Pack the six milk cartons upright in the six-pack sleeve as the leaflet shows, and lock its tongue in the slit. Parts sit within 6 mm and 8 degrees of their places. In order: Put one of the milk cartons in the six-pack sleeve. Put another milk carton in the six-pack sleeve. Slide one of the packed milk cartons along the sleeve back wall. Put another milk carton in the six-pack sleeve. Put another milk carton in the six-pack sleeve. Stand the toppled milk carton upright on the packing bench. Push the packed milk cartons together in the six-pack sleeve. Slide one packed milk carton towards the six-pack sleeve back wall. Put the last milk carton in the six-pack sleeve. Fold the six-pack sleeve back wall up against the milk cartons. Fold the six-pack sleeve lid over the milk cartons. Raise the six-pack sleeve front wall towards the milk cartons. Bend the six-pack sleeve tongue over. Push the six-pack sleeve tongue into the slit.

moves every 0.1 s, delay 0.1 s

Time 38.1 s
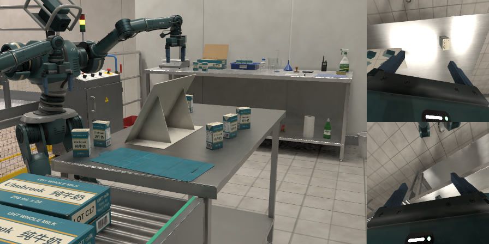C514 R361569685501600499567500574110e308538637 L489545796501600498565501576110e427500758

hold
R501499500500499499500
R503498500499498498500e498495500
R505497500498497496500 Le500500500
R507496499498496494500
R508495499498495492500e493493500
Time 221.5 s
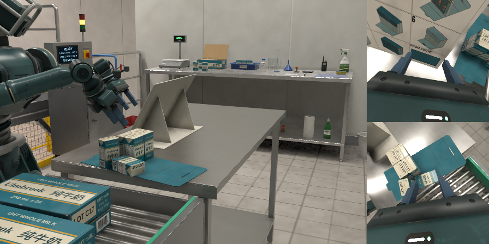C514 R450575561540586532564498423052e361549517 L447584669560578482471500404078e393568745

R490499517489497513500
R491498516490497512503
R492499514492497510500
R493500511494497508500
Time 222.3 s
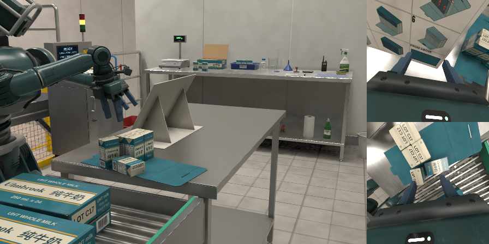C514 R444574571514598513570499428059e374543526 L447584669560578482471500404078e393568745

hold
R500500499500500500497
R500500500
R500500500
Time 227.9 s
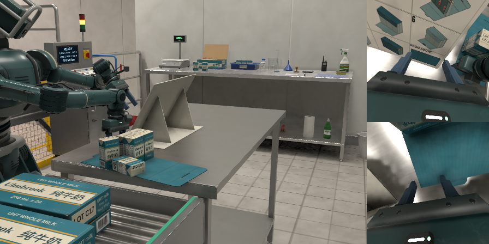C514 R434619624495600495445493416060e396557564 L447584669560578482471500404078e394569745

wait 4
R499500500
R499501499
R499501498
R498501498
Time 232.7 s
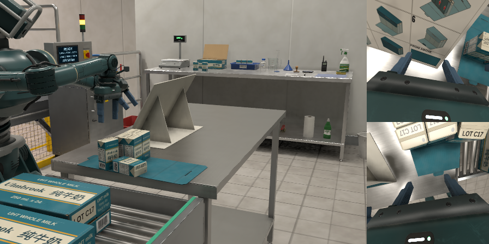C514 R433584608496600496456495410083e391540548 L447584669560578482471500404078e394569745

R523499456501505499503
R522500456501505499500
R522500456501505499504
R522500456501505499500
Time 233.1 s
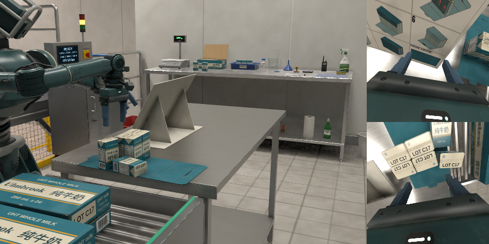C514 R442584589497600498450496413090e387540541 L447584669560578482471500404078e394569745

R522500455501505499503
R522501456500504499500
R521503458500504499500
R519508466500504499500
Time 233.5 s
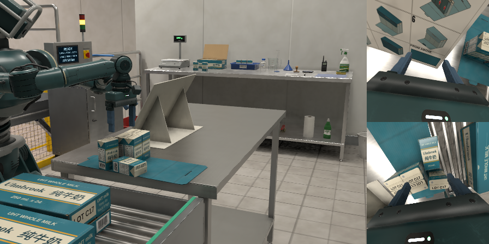C514 R452584571498600499445498417093e385540539 L447584669560578482471500404078e394569745

R516515474
R514519483500501499500
R511521489500500500505
R508518494500500500500
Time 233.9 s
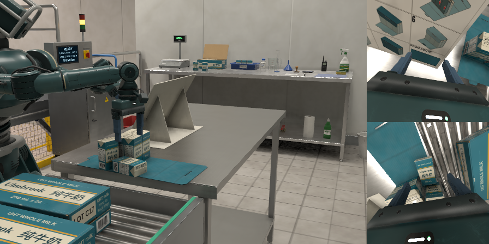C514 R459591561498600500442499419093e387543541 L447584669560578482471500404078e394569745

R506514496
R503508498500500499497
R501503499
hold
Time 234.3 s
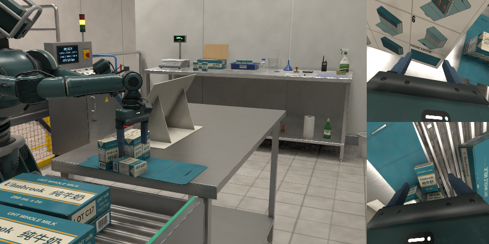C514 R461596559498600500442499418097e388545542 L447584669560578482471500404078e394569745

hold
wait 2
R501504501
R501509501500501500496
R502515502
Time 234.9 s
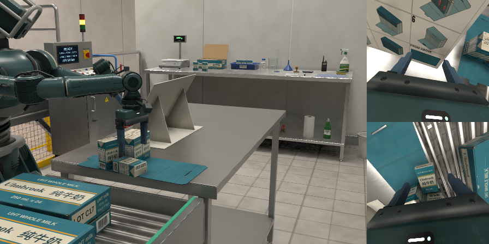C514 R461597559499600500442499419095e388546542 L447584669560578482471500404078e394569745

R502519502500501500495
R502522503500500500497
R502522502500500500497
R502523501
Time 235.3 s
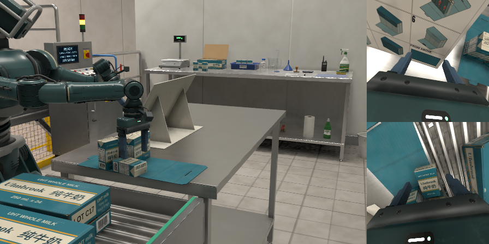C514 R462605560499600500441499419087e389550544 L447584669560578482471500404078e394569745

R502523501500501500500
R501523501
R500521500500500500497
R500516499
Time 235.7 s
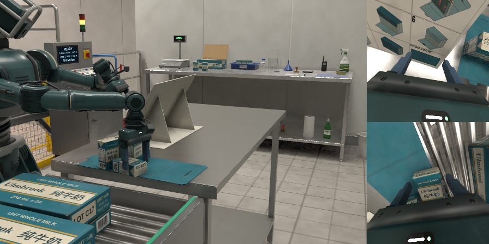C514 R463614561498600500441499420084e389554545 L447584669560578482471500404078e394569745

R500511499
R500506500
hold
hold
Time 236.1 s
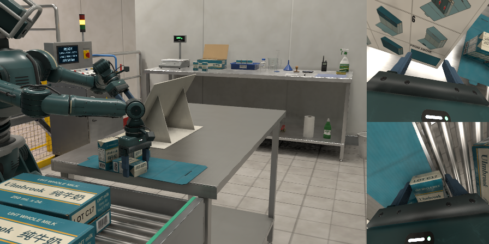C514 R463619560498600500441499419084e389556546 L447584669560578482471500404078e394569745

hold
R500499500500500500494
hold
R500500500500500500494
hold
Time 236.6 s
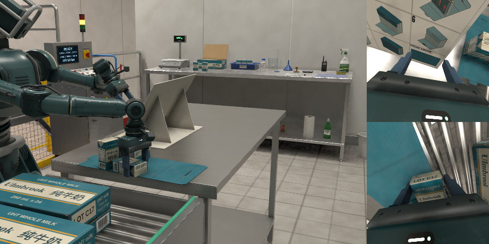C514 R463618560498600500441499419074e389556546 L447584669560578482471500404078e394569745

R500500500500500500494
hold
R500500500500500500494
hold
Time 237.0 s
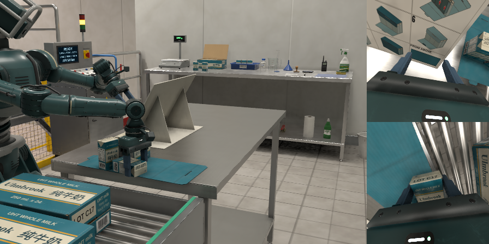C514 R463619560498600500441499419067e389556546 L447584669560578482471500404078e394569745

R500500500500500500494
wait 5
R500496499
R501491497
R501486497
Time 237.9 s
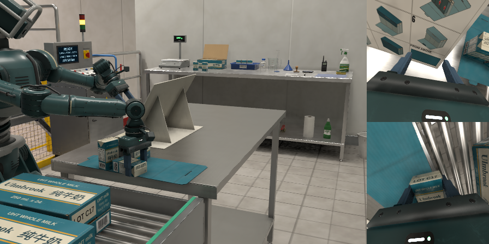C514 R462618560498600500441499419063e389556545 L447584669560578482471500404078e394569745

R501484497
R501480498
R500477498
R500475499
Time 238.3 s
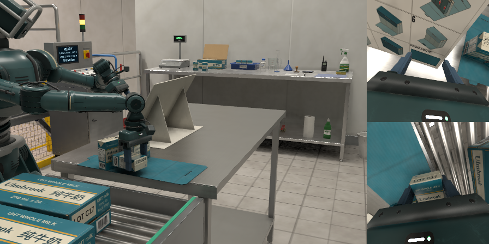C514 R463612559498600500441499419063e389553545 L447584669560578482471500404078e394569745

R501473500
R501470500
R500468500
R500465500
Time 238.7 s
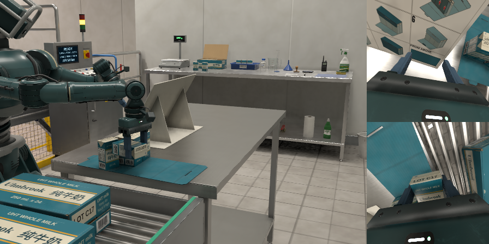C514 R463599559498600500441499419063e389546544 L447584669560578482471500404078e394569745

R500464501
R498466502501498500500
R496471503501495499500
R492480505501491497500
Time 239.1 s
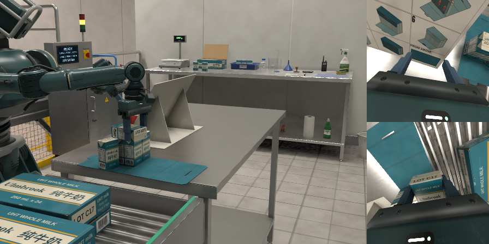C514 R463586559499600501442500419063e389541545 L447584669560578482471500404078e394569745

R490489508501488496500
R487495510501486495500
R485497512502484495500
R484499512502483495500
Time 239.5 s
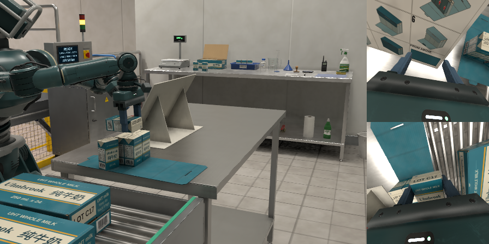C514 R458581563505600502459504409063e383540536 L447584669560578482471500404078e394569745

R485499512502483495500
R485499512501483494500
R485499512501483494500
R485498512502483495500
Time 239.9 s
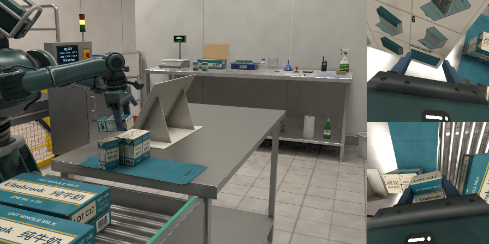C514 R452580568513599506483508402063e377542529 L447584669560578482471500404078e394569745

R485498512502484495500
R485498512502484494500e487500488
R484498512501483494500 Le500500500
R484498512501483495500e488501490
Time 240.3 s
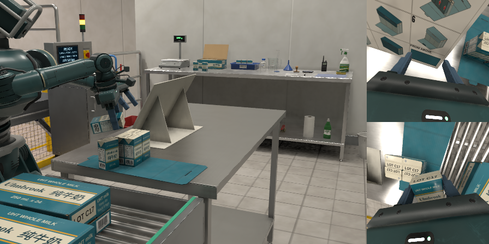C514 R445580573519597513509511401063e372543524 L447584669560578482472500404078e394568745

R484500513501483495500 Le501503499
R485497513502483494500
R484500513502483495500
R485497512502483495500e489499493
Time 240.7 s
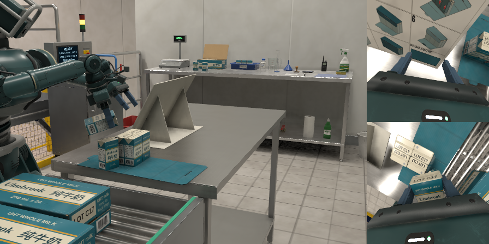C514 R439580578523595519531511406063e368545521 L447584669560578482471500404078e394569745

R485499512501484495500
R490499507500490497500
hold
R500499500
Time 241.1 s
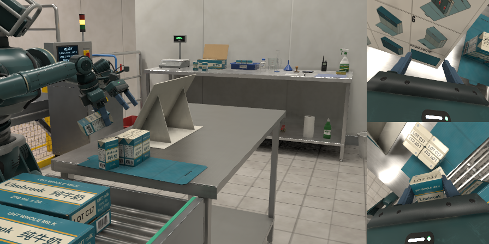C514 R433579582525593526551510415063e364545518 L447584669560578482471500404078e393569745

hold
R498499501500499500500
R493498506501493497500
R488498510501487495500
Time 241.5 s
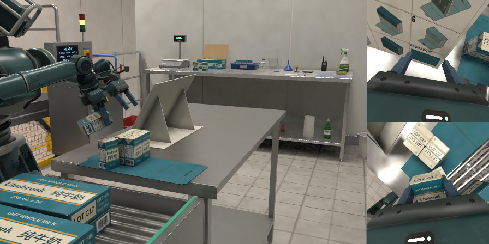C514 R433579583525593526553510416063e363545518 L447584669560578482471500404078e393569745

R484498512501484495500
R484498513501483495500
R484498513502483494500
R484499512502483494500
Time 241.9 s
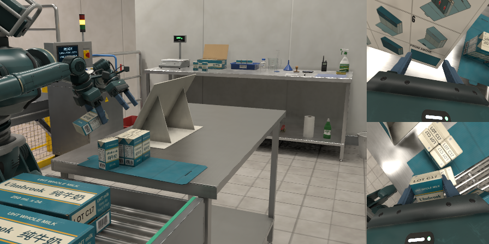C514 R427579587525591533569507428063e361546516 L447584669560578482471500404078e393569745

R484499512502483494500
R485499513503484495500
R486500513507487495500
R488501513511490494500
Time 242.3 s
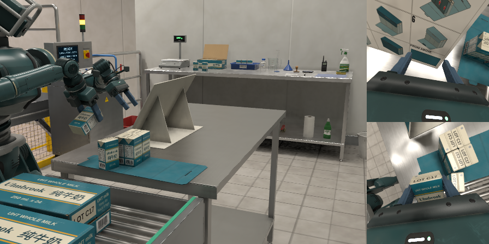C514 R420578593524587544586502450063e355549514 L447584669560578482471500404078e393569745

R489504514514492495500
R490504514515493496500
R491504514516494495500
R491503513516494495500
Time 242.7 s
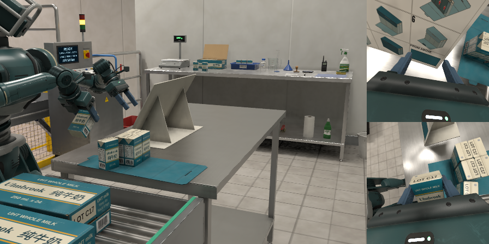C514 R415580599523574563592505461063e348553511 L447584669560578482471500404078e393569745

R490503513516494495500
R490503513516494495500
R490503513516494495500
R490502512516493495500
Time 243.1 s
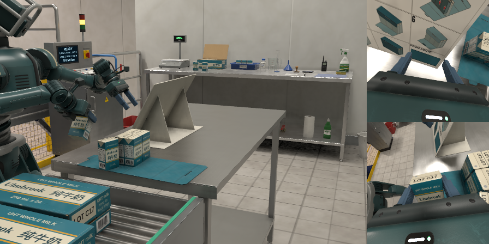C514 R411582604522555581595506470063e342558510 L447584669560578482471500404078e393569745

R490502511515493496500
R491502511515494496500
R491502511514495496500
R491502510514495495500e497515503
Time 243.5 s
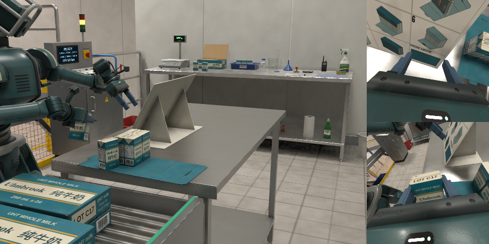C514 R407583609516534593598506481063e339564511 L447584669560578482471500404078e393569745

R492501509513495496500
R492502508512495496500
R493502508510496496500
R493503507509496497500
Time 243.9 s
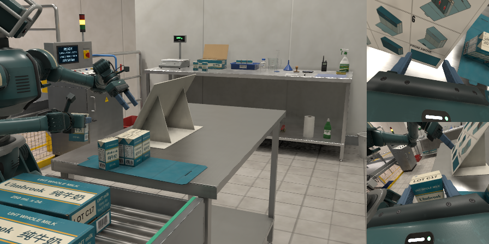C514 R404584612512517598599504488063e338570512 L447584669560578482471500404078e394569745

R494505505508497498500
R496508503506498498500
R497510503505498499500
R498511503504498499500
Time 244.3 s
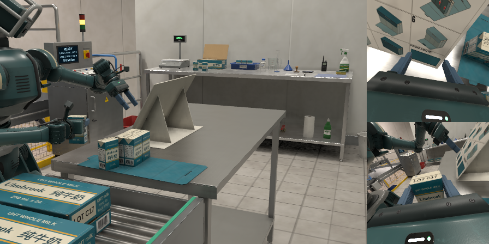C514 R401586614508505600600501492063e338576515 L447584669560578482471500404078e394569745

R499513502
R499514501
R499513500
R500510500
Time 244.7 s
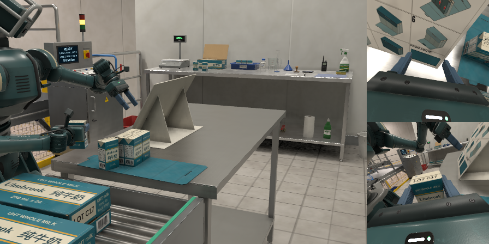C514 R401592615506501600600501494063e337581517 L447584669560578482471500404078e394569745

R500506500
hold
hold
hold
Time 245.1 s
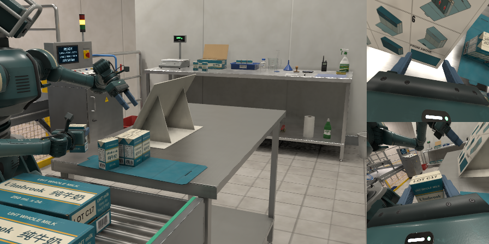C514 R401595615506502600600501494063e337581517 L447584669560578482471500404078e394569745

R500500500
R500501500
R500503500
R500505500
R500506500
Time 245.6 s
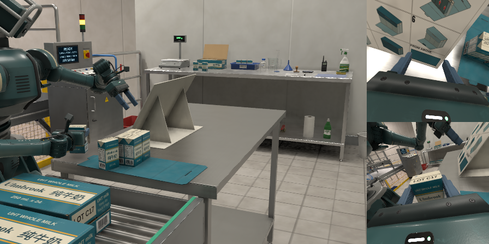C514 R401596615506502600600501494063e337582518 L447584669560578482471500404078e394569745

R500505500
R500505500
R500505500
R500505500
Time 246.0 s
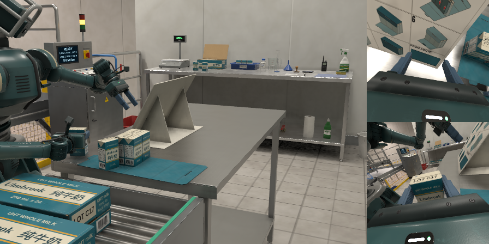C514 R401598615506502600600501494063e337583518 L447584669560578482471500404078e394569745

R500504500
R500503500
R500500500
hold
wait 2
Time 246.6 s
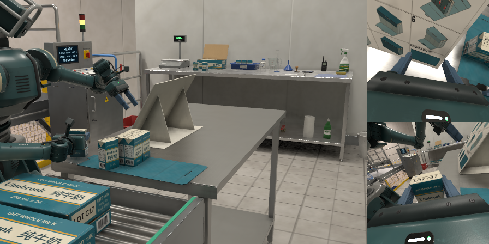C514 R401599615506502600600501494063e337583519 L447584669560578482471500404078e394569745

hold
hold
R500500500500500500521
hold
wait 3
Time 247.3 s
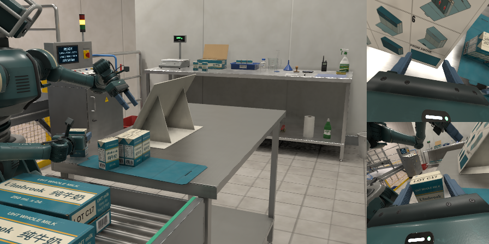C514 R401599615506501600600501494084e337583519 L447584669560578482471500404078e394569745

hold
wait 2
R500495500
R500488500500500500503
R500482500
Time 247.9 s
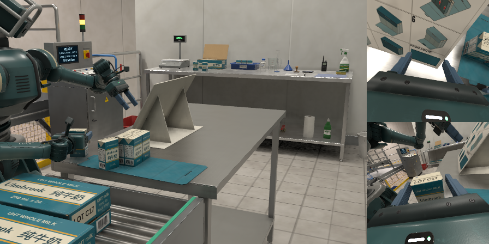C514 R401597615506502600600501494087e337582518 L447584669560578482471500404078e394569745

R500478500500500500503
R501475500499500500500
R502474500498500500500
R506477500495501501500
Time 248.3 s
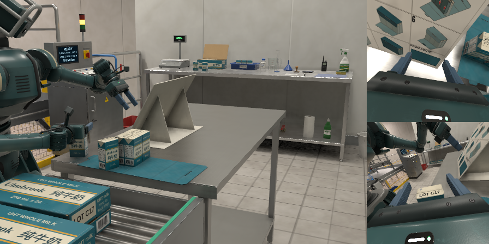C514 R401587615506503600600501494090e338578516 L447584669560578482471500404078e394569745

R510483499491502502503
R515491498486503502500
R517495498484503502500
R519497497483504503500
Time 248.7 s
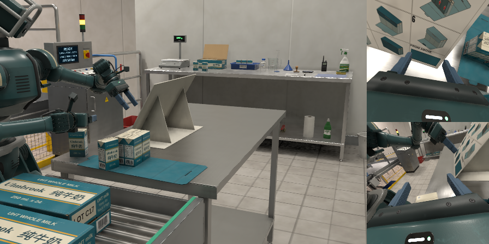C514 R407582614510521597599502490093e343570514 L447584669560578482471500404078e394569745

R519497496482504503504
R519497495482504503500
R519497495482504503500
R519497496483504503500
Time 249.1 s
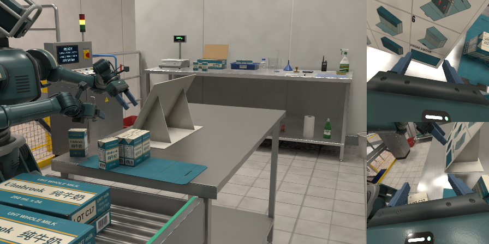C514 R415580613513546588599502484097e352561514 L447584669560578482471500404078e394569745

R519496496483504503503
R519496495482504503500e525478508
R519497495482504503500
R521500494482504504500
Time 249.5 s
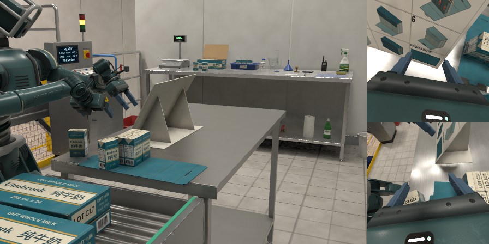C514 R423579611516567572597501478100e362553518 L447584669560578482471500404078e394569745

R523503493483503505500
R525505493483503505500
R526506493483503505504
R526507493483503505500
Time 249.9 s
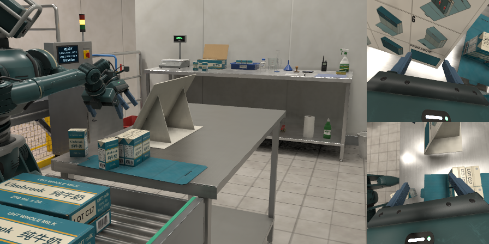C514 R434581609513584552596502473103e374547526 L447584669560578482472500404078e394569745

R526507492483503505500
R526506492482503505500
R525506492483503506500
R524506493484503505500
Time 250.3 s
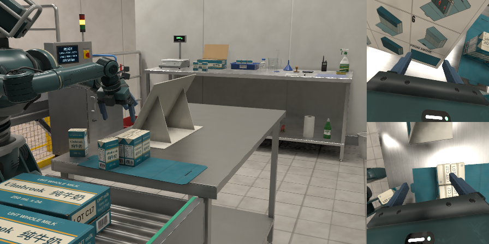C514 R445583606508595529595502468104e385541538 L447584669560578482472500404078e394569745

R523505493485503504503
R520504494486502504500
R517504494488502504503
R515503495490502503500
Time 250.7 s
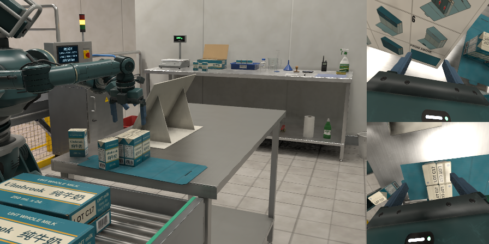C514 R453585604503599511594501465107e391538548 L447584669560578482472500404078e394569745

R512502496492502502500
R509501497494501501500
R507501498495501501500
hold
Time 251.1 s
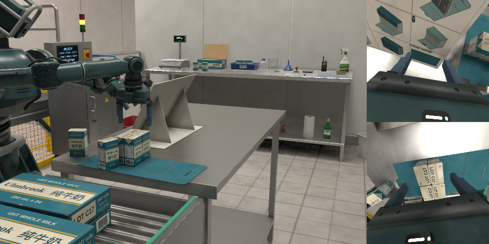C514 R458586602500600499593500463107e395536559 L447584669560578482471500404078e394569745

R501500500499500500500
hold
hold
R501505500
R501511500
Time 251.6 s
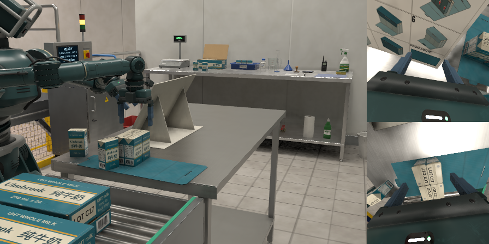C514 R458586602499600498593500463107e396536559 L447584669560578482471500404078e394569745

R500517499
R500520499500501500500
R500523499
R500524500
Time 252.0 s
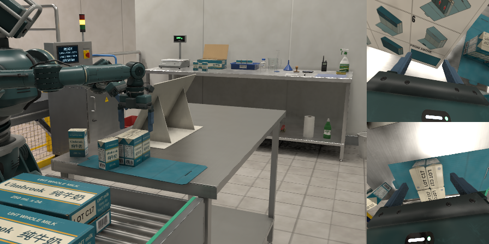C514 R458593602499600498593500462107e396539559 L447584669560578482471500404078e394569745

R500525500
R501525500500500500497
R501525500500500500507
R500523500
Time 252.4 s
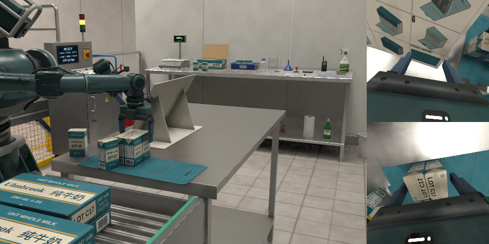C514 R459604602499600498592500462104e396546560 L447584669560578482471500404078e394569745

R500517500
R500512500
R500506500
hold
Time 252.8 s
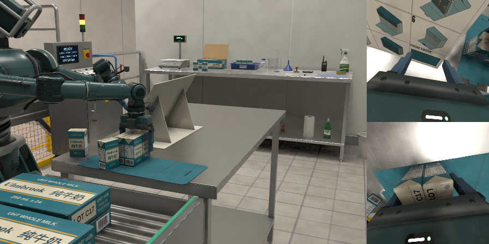C514 R458611602499600498592500462104e396548560 L447584669560578482471500404078e394569745

R500500500
hold
R500500500500500500496
hold
R500500500500500500496
